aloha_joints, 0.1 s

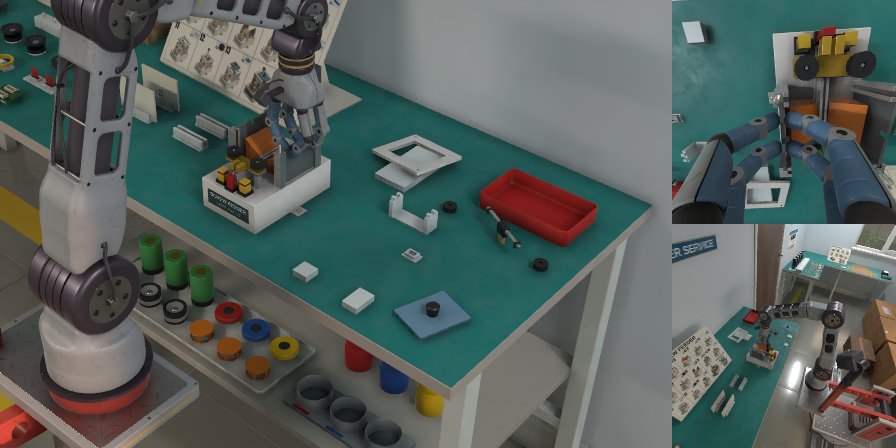R joints 3 7 109 0 64 -90, 764 -23 123, 0 -1 -100, 4 100 -1, 3, tips 18 -11 144, 18 8 144, -18 9 144, -18 -10 144. Torso joints 155. Base. Camera -389 -1053 1100, 62 51 -59, 64 -76 2
[0.046, 0.125, 1.894, -0.008, 1.124, -1.572, 0.02, 0.018, -0.011, 0.144, 0.018, 0.008, 0.144, -0.018, 0.009, 0.144, -0.018, -0.010, 0.144, 0.155, 0.000, 0.000, 0.000]

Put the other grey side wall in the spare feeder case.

[0.039, 0.107, 1.855, -0.008, 1.181, -1.548, 0.02, 0.018, -0.010, 0.144, 0.018, 0.009, 0.144, -0.018, 0.010, 0.144, -0.018, -0.008, 0.144, 0.156, 0.000, 0.000, 0.000]
